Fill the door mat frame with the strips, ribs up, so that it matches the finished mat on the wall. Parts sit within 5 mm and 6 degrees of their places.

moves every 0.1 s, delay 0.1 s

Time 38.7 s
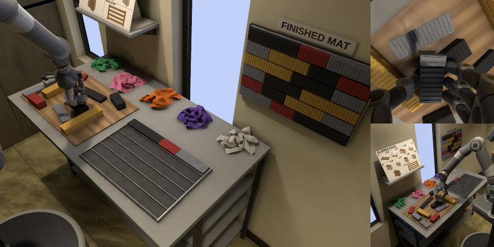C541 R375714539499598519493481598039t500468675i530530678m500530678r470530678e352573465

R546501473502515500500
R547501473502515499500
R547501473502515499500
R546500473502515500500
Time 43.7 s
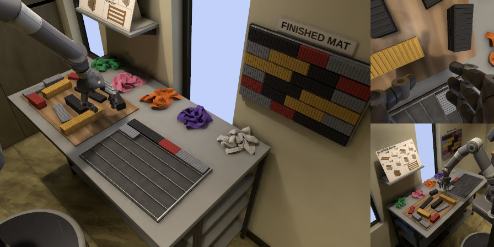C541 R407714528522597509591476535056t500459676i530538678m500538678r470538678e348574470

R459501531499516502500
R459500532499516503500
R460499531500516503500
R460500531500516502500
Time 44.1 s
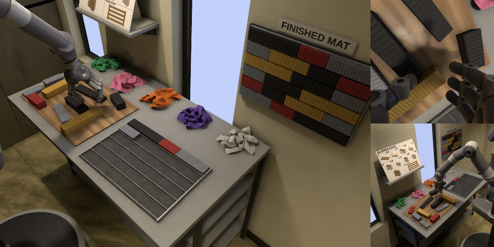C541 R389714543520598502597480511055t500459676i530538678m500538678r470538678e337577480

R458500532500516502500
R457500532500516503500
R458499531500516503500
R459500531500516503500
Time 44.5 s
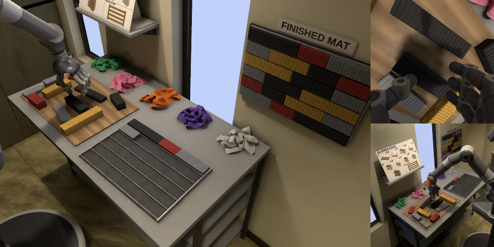C541 R370714557516599497598483486055t500459676i530538678m500538678r470538678e328581489

R460500532501516502500
R460501533501516502500
R459501533501516503500
R461502531502515503500
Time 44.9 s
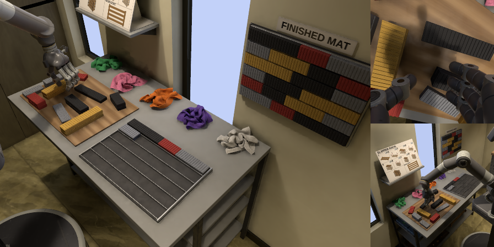C541 R352714571512599494591487461055t500459676i530538678m500538678r470538678e320587497

R466503527502515502500
R473503521501514502500
R482502514501511502500
R490501507501507501500
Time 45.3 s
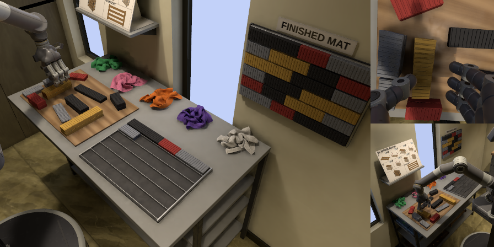C541 R338716582508599493581490442055t500459676i530538678m500538678r470538678e313595503

R496500502
hold
hold
R501500500
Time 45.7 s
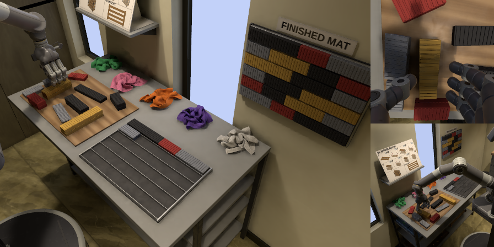C541 R336716583507600494578491438055t500459676i530538678m500538678r470538678e312596504

R500503500
R499512498
R499518497501500500500
R500519497
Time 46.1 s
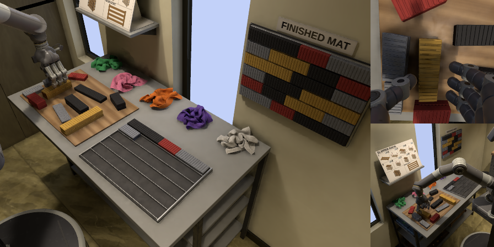C541 R336719583507600494578491438055t500459676i530538678m500538678r470538678e312597505

R500515498t500507500i500494500m500494500r500493500
R500510499t500502500i500499500m500499500r500499500
R500504500t500509498i500497499m500496499r500496499
Rt500515496i500494499m500494499r500494499
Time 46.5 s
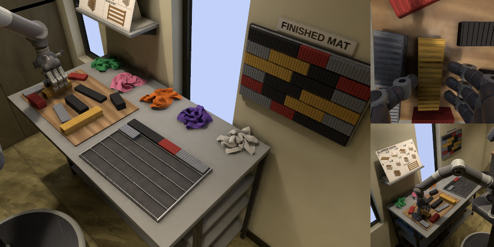C541 R336725582507600495578491438050t500462676i530535678m500535678r470535678e312599507

Rt500523493i500490498m500489498r500489498
Rt500522493i500488498m500488498r500487497
Rt500520494i500488498m500487498r500486497
R500498500i500487498m500487497r500486497
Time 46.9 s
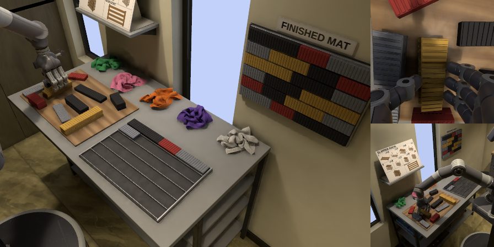C541 R336725582507600495578491438039t500470674i530532677m500532677r470533678e312599507

R500492500r500486497
R503485498i500488497
R508477494t500521493
R516476488499499500500
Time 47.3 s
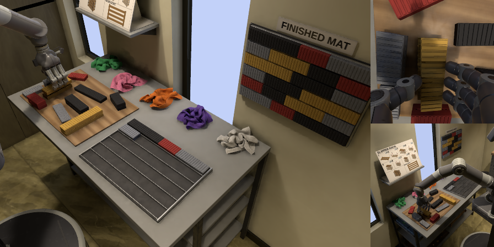C541 R337721582507600495578491438038t500469675i530531678m500531678r470532678e312598505

R528483478499495500500
R537492470499492499500
R541497468499489499500
R540499469499487498500
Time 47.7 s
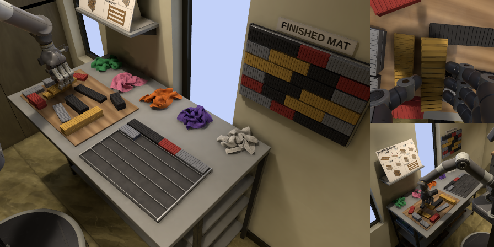C541 R350714571508600495583490446038t500470675i530531678m500531678r470532678e317589499

R540500470499486498500
R541499470498486498500
R542499468498487498500
R541499468499487498500
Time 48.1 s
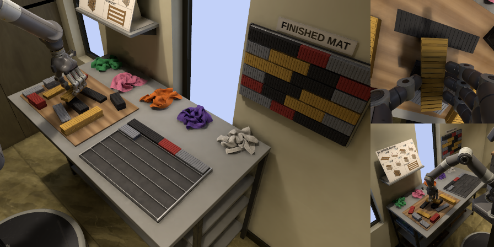C541 R368714558512599495593487465038t500470675i530531678m500531678r470532678e325584492

R540500467500486498500
R540501467499486497500
R540500468499487497500
R540499469500487498500
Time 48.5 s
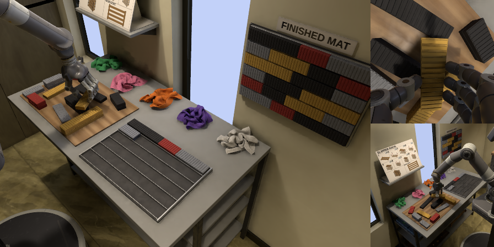C541 R386715543516599497598484486038t500470675i530531678m500531678r470532678e333579485

R540498467500486498500
R539499467500486498500
R539500468500487497500
R540501467500487497500
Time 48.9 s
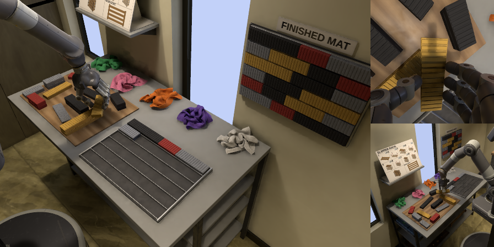C541 R404714529519598501598481507038t500470675i530531678m500531678r470532678e342576477

R540500468500487498500
R540499468500487498500
R541499468501486498500
R542499467501486498500
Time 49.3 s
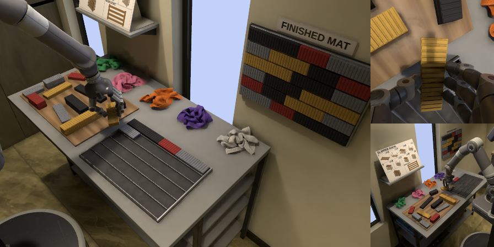C541 R422715515522597506593477528038t500470675i530531678m500531678r470532678e352575469

R541500467501486498500
R539501468501486498500
R539500468501487498500
R540501468501487498500
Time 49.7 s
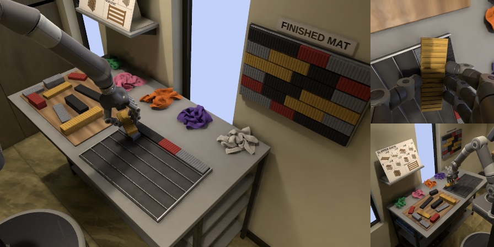C541 R440715500523597512584474547038t500470675i530531678m500531678r470532678e364576456

R541505467502486498500
R539509468502486498500
R532513473502487498500t500520494
R524515482502488498500
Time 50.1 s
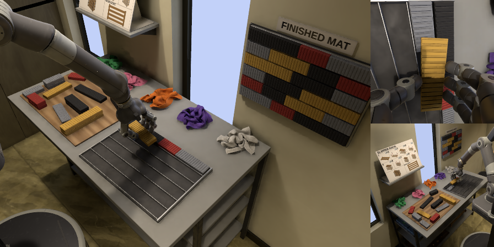C541 R457718486522596519572471563038t500470675i530531678m500531678r470532678e377581442

R515512489501491499500
R508508493501494499500
hold
hold
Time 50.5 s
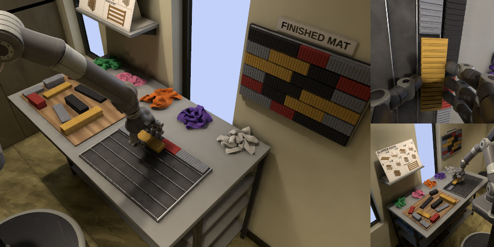C541 R463723481521595523563469571038t500470675i530531678m500531678r470531678e386587433

hold
R500500500
R500503500
R500511500499500501500
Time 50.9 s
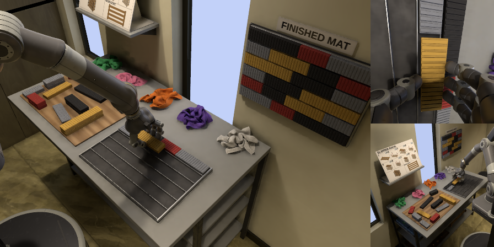C541 R463723481521595523563469571038t500470675i530531678m500531678r470531678e386587432

R500517500
R500516501
R498510501
R495505501
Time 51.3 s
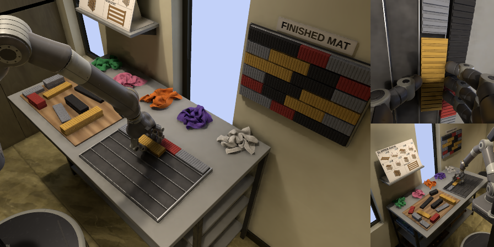C541 R463729482520595522563470571038t500470675i530531678m500531678r470531678e389591434

R495501501
hold
R497500500
hold
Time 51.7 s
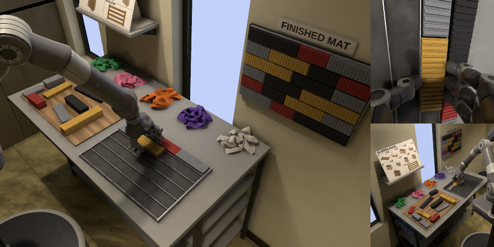C541 R462730482521595522563470571038t500470675i530531678m500531678r470532678e389591434

hold
R498501500t500512497i500492498m500493498r500492498
Rt500502500i500499500m500499500r500499500
Rt500499500i500501500m500501500r500501500
Rt500498500i500502500m500502500r500502500
Rt500496500i500503500m500503500r500503500
Rt500492500i500506500m500506500r500506500
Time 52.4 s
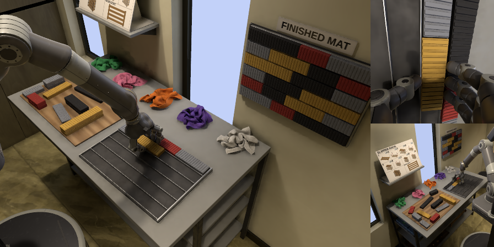C541 R461730482520595522563470571042t500468675i530534678m500534678r470534678e389591434

Rt500491500i500507500m500507500r500506500
Rt500492500m500505500
Rt500494501
R500497500t500494501
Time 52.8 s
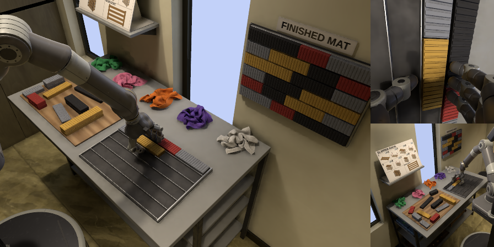C541 R461730482520595522563470571056t500461675i530540678m500540678r470540678e389591434

R500491500t500494501
R499481503t500497500
R496471507499502501500t500500499
R491469518498503502500t500501500
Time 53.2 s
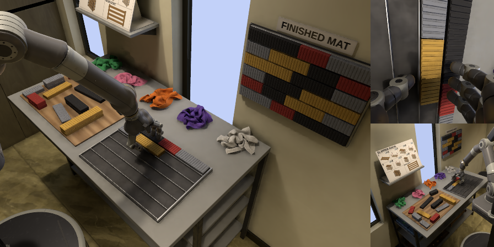C541 R461724483520595522564470571061t500456676i530540678m500540678r470540678e387589434

R484475533497504502500
R477484543497505503500
R473492547497505503500
R472497546497505502500
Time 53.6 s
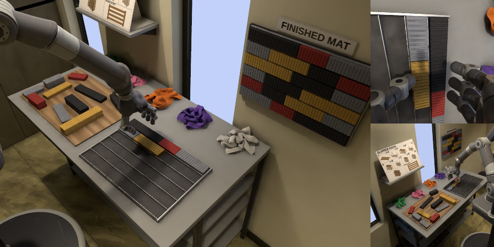C541 R453714498518597517570475567060t500457676i530540678m500540678r470540678e378582444

R472500546497504502500
R472501547498504503500e491504529
R473501548498505503500e491506529
R473501548498505502500e490508531
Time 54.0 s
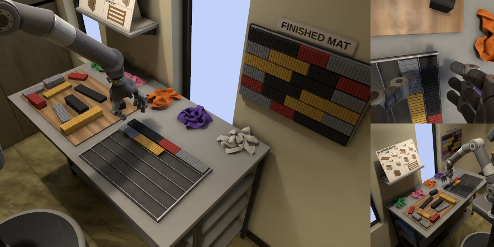C541 R440715519515598512575481563060t500457676i530540678m500540678r470540678e373583459

R473501549498504502500
R473501547498504503500
R473501547498505503500
R473501544498505503500
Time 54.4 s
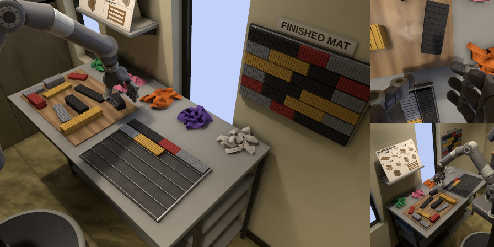C541 R429715540512599508580486558060t500457676i530540678m500540678r470540678e368587473

R477502537498504502500
R484502527499504502500
R489502518499503502500
R494502510
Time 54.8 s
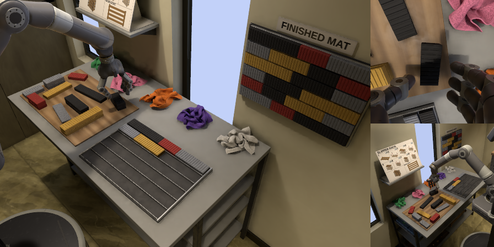C541 R420716555508600504585491552060t500457676i530540678m500540678r470540678e365593484

R497501504
hold
hold
hold
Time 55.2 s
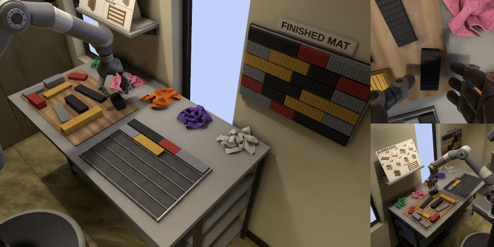C541 R418716557508600504585491552060t500457676i530540678m500540678r470540678e364594486

R500509500500501500500
R500518500
R500521500
R500518499t500504500i500496500m500496500r500495500
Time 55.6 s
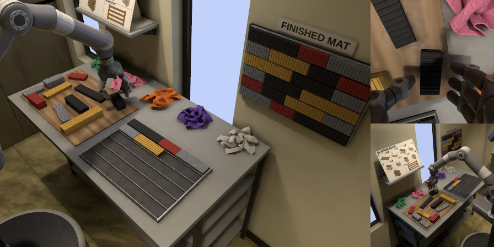C541 R418721557508600504585491551060t500457676i530540678m500540678r470540678e365596487

R500511499501500500500t500512500i500488500m500488500r500488500
R500506500t500512500i500488500r500488500
Rt500503500i500499500m500499500r500498500
Rt500510498i500496499m500496499r500495499
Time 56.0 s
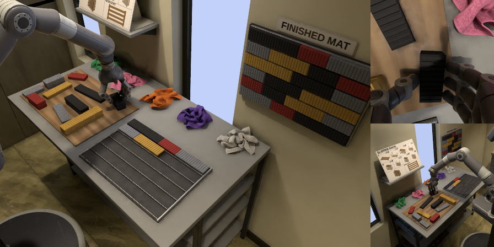C541 R418726557508600504585491551042t500465676i530531678m500531678r470531678e367598488

Rt500518494i500492497m500492497r500491497
Rt500524492i500487497m500487497r500487497
R500499500i500488497r500488496
R500493500t500523492i500487497m500487497r500486496
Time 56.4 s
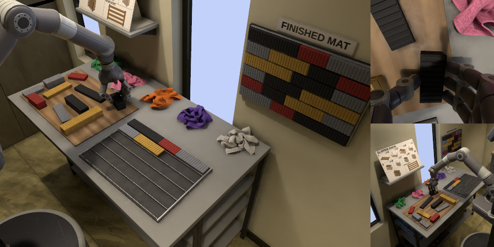C541 R418726557508600504585491551039t500468675i530531678m500531677r470530678e367598488

R501486499
R505480492500499499500
R511477483500498499500r500487497
R520482472501497499500
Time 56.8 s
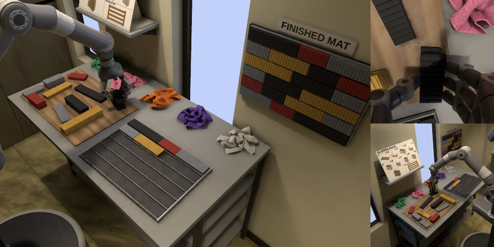C541 R420719555509599505585490552039t500468675i530530678m500530677r470530678e366595486

R527490463502497498500
R529495458501497498500
R528497457501497498500
R530498457501496498500
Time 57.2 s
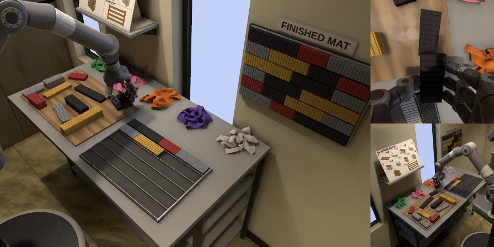C541 R431715538512599507582486556039t500468675i530530678m500530677r470530678e368589475

R531499457501496498500
R531499458502497498500
R529500459502497498500
R530500459501497498500
